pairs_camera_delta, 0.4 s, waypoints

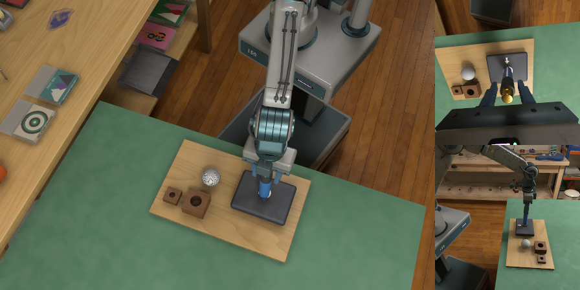R 117 70 1110, 3 50 87, 93 31 -21, 44. Camera 1172, -3 -49 -87

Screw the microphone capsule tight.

position x=+0 y=+0 z=+0 rotation rx=+0.0 ry=-0.2 rz=-0.4
